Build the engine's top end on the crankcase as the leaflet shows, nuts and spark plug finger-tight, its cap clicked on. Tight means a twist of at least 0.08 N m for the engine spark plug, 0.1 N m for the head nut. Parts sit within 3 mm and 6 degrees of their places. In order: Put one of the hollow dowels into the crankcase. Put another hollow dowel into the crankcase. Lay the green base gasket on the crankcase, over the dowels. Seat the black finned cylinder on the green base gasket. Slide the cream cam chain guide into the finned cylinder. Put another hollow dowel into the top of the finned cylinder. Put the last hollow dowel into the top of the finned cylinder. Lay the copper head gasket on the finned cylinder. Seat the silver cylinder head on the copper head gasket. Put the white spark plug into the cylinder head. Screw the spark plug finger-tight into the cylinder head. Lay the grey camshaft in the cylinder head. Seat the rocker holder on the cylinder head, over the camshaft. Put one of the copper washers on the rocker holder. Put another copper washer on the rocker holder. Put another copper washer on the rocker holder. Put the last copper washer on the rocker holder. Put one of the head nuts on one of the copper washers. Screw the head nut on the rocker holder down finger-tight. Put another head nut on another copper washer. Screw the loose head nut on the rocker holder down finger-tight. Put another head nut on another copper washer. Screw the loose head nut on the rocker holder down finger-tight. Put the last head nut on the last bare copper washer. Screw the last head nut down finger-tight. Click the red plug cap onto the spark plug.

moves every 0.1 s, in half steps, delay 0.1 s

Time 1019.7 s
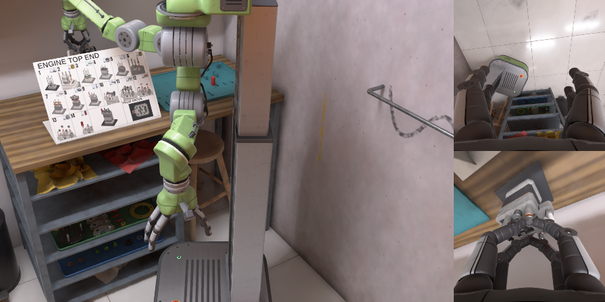C532 R353684732498596529400500495006t518489646i518512646m482505645r482495644e419654680 L474712485500600500408500460126t518574647i518426647m482426647r482574647e476663561

R512500500490578502500
R512500498490580504500
R512500498490584506500
R512500496492590506500
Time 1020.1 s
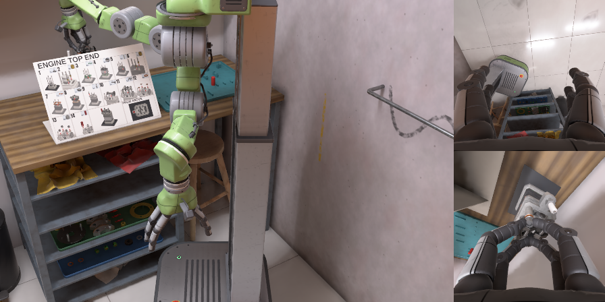C532 R356685731511598518414500551006t518489645i518511646m482505645r482495644e415643683 L474712485500600500408500460126t518574647i518426647m482426647r482574647e476663561

R512500492494590506500
R508500494496560504500
R506498498
Re500506502
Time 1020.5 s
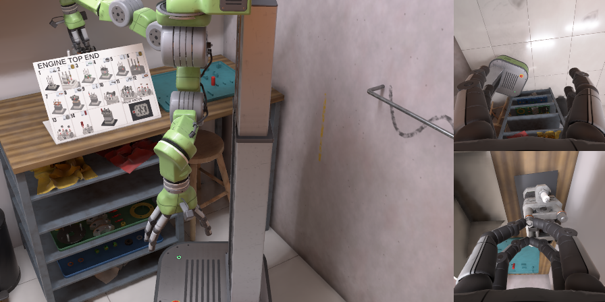C532 R357685730514599508450500586006t518489645i518511646m482505645r482495644e414634686 L474712486500600500408500460126t518574647i518426647m482426647r482574647e476663561

hold
hold
R504498500500500500500t500521489i499468482m500472482r500528482
Rt500507497i500488495m500490495r500510495
Rt500499500i500500501m500501500r500499500
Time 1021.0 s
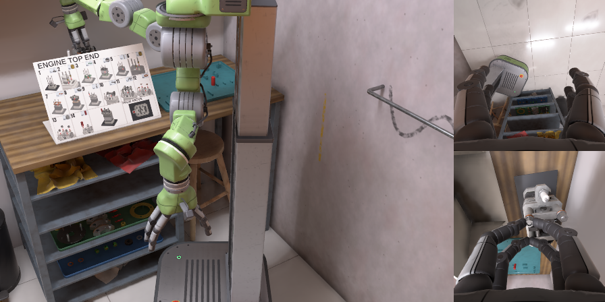C532 R357685730514599508450500587007t518489646i518512646m482505645r482495645e414634686 L474712486500600500408500460126t518574647i518426647m482426647r482574647e476663561

Rt500499500i500501500
Rt500499500i500501500m500501500r500499500
Rt500498499i500502499m500501499r500499499
Rt500496499i500503499m500503499r500497499
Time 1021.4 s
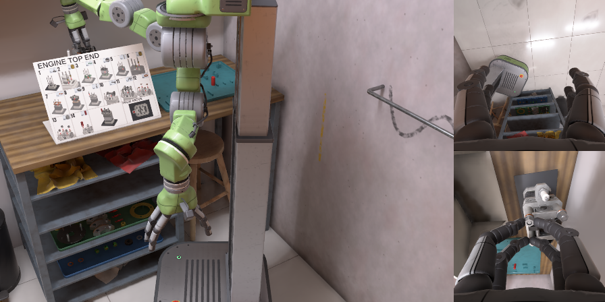C532 R357685730514599508450500587012t518487646i518514647m482507645r482493645e414634686 L474712486500600500408500460126t518574647i518426647m482426647r482574647e476663561

Ri500504500m500503500r500497500
Ri500502500m500505501r500495501
Rt500500501m500507501r500493501
R500498498502492500500t500500501m500506501r500494501
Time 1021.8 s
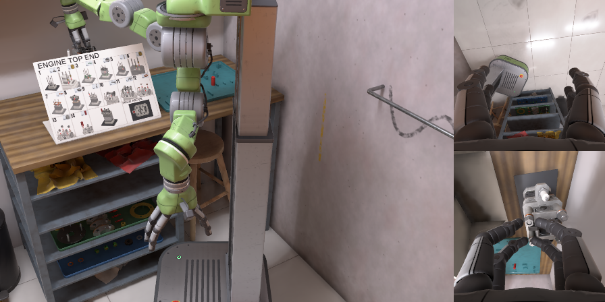C532 R357685730514599508450500587018t518483645i518517646m482511645r482489645e414634687 L474712486500600500408500460126t518574647i518426647m482426647r482574647e476663561

R498498502504454498500m500505501r500495501
R494498506506412494500t500499501
R490498506510390492500r500498501
R488496502512386494500e512572478 Le500498500
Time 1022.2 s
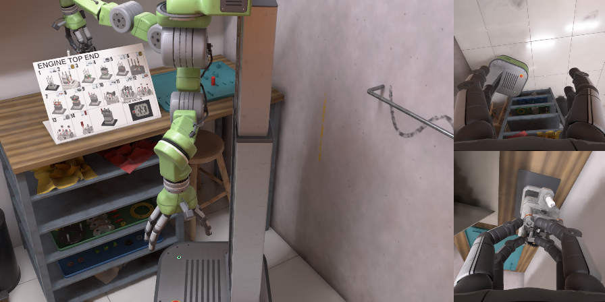C532 R356685731512598517418500558019t518483646i518517646m482516646r482484646e415639685 L474712486500600500408500460126t518574647i518426647m482426647r482574647e476663561

R490496498514386498500
R492496496516386500500
R492496494516386502500
R494498492514386504500
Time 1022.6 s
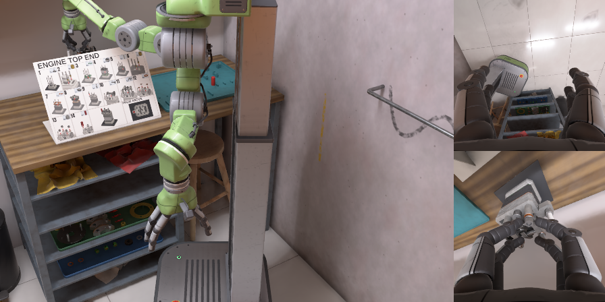C532 R353684732493595530402499478019t518482647i518517646m482517646r482483647e419654681 L474712486500600500408500460126t518574647i518426647m482426647r482574647e476663561

R496498492510386506500
R496498492506384506500
R496498492504386506500
R498498490502386504500
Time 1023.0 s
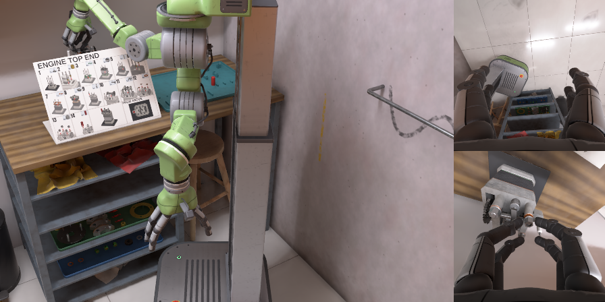C532 R351684730467593518451500413019t518482647i518517646m482517646r482483647e427664681 L475712485500600500408500460126t518574647i518426647m482426647r482574647e476663561

R500498490500386500500
R502498490500386498500e483472548 Le500498500
R504498490502386496500
R506498490504386494500
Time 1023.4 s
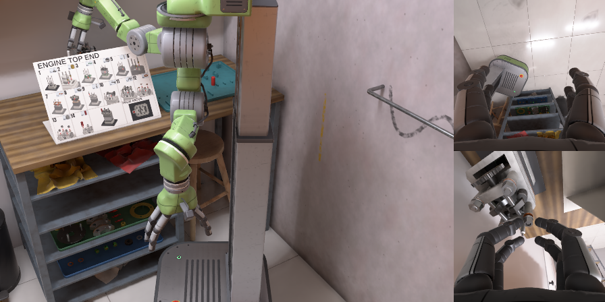C532 R350684727464593488532500405019t518482647i518517646m482517646r482483647e427661689 L474712486500600500408500460126t518574647i518426647m482426647r482574647e476663561

R508498490506386492500e463428529 Le500502500
R510498490510386494500
R512498490512386496500
R514500492514394496500
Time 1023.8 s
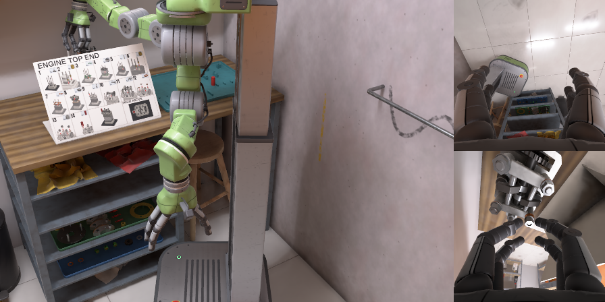C532 R352685724488595472592500461019t518482647i518517646m482517646r482483647e419648696 L474712486500600500408500460126t518574647i518426647m482426647r482574647e476663561

R510496496510434498500
R504496496504476500500
hold
hold
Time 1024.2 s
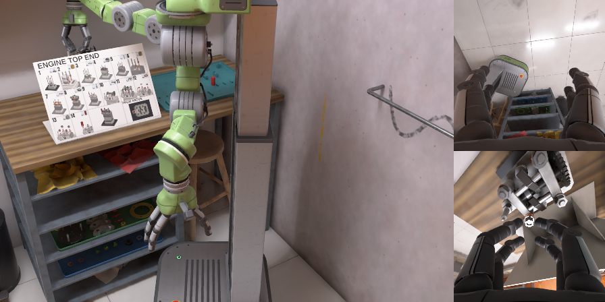C532 R353685724500597474600500501019t518482647i518517646m482517646r482483647e414641695 L474712486500600500408500460126t518574647i518426647m482426647r482574647e476663561

Rt500503500i500498500m500498500r500503500
Rt500505500i500496500m500496500r500505500
Rt500505500r500505500
Rt500505500i500496500m500496500r500505500
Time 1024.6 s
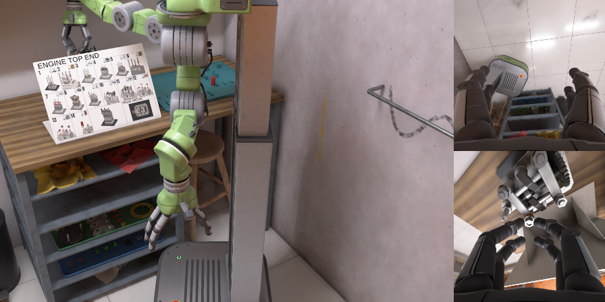C532 R353685724500597474600500500013t518486647i518515646m482515646r482486647e414642695 L474712486500600500408500460126t518574647i518426647m482426647r482574647e476663561

Ri500496500m500496500r500505500
Rt500500499i500501500m500496500r500505500
Rt500500499i500501500m500496500r500505500
Rm500496500r500505500
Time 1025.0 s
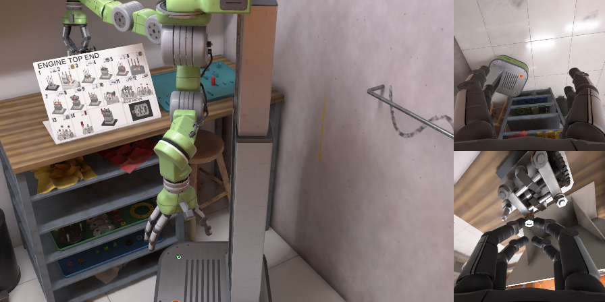C532 R353685724500597474600500500012t518487647i518514647m482510646r482491647e414642695 L474712486500600500408500460126t518574647i518426647m482426647r482574647e476663561

Rm500496500r500504500
Rm500496500
R504498498500506500500t500506498i500491497m500492497r500509496
R500496500494542500500t500517492i500475488m500477487r500524486
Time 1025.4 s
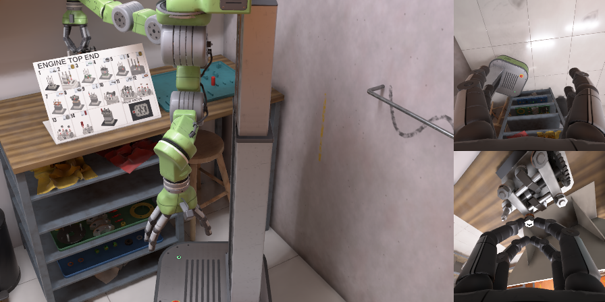C532 R353685724500597474600500500012t518487647i518515647m482508647r482494647e414642695 L474712486500600500408500460126t518574647i518426647m482426647r482574647e476663561

R496496502490582502500t500527485i500463477m500465475r500536473
R494496504488600504500t500529483i500462475m500463472r500538470
R494496506490604506500m500463472
R496496508492606508500m500463473
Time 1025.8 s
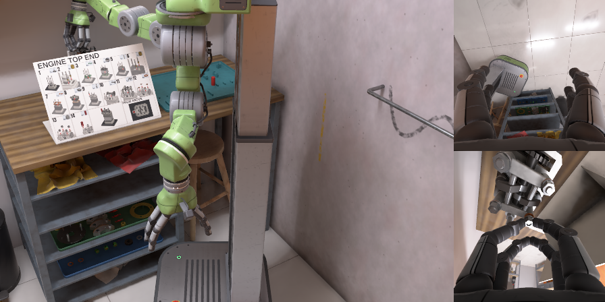C532 R351685725482595473584500445006t518489646i518511645m482506645r482496645e419646695 L474712486500600500408500460126t518574647i518426647m482426647r482574647e476663561

R498496506494604508500
R500496506496598506500t501528483
R502496506498592504500
R502496506500586504500
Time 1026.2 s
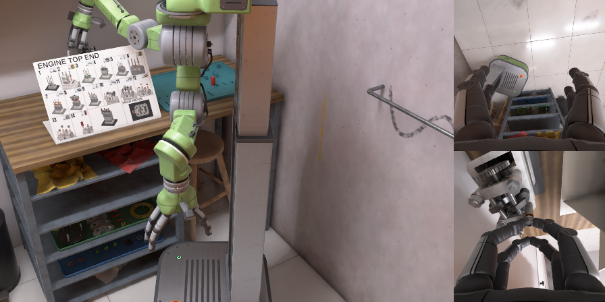C532 R350684727463592491524500403006t518489646i518511645m482506645r482496645e428656689 L474712486500600500408500460126t518574647i518426647m482426647r482574647e476663561

R504498504500584502500
R504498504500582498500
R506498504500584496500
R506498504498594494500
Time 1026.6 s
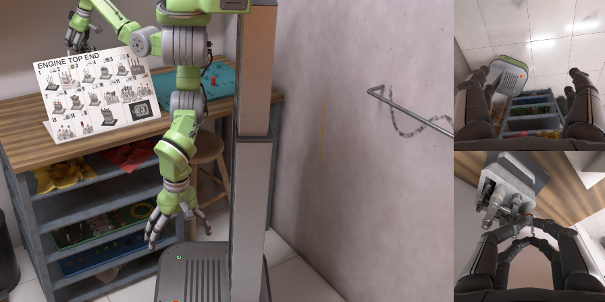C532 R350684729464592514463499407006t519489646i518511645m482506645r482496645e430660682 L474712486500600500408500460126t518574647i518426647m482426647r482574647e476663561

R508498506496604494500
R510498504494602494500
R510498504492598494500
R510498502490590494500
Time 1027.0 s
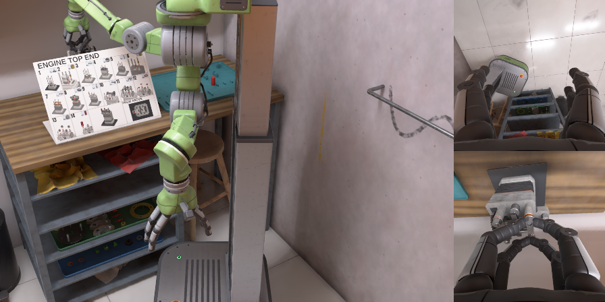C532 R352685732484594530411499455006t519489646i518511645m482506645r482496645e426655678 L474712486500600500408500460126t518574647i518426647m482426647r482574647e476663561

R510498500490586496500
R512498500490584500500
R512498498488584502500
R512500496488586504500
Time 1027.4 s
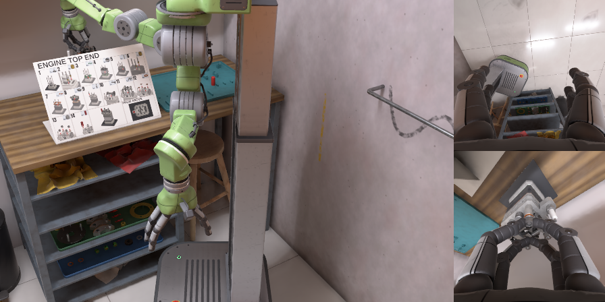C532 R354685732504597526401500517006t519489646i518511645m482506645r482496645e419644680 L474712486500600500408500460126t518574647i518426647m482426647r482574647e476663561

R512498494490590504500e484460520
R514498492492598506500e484478522
R512500492492596508500e490486520
R508498492496564506500e496490512
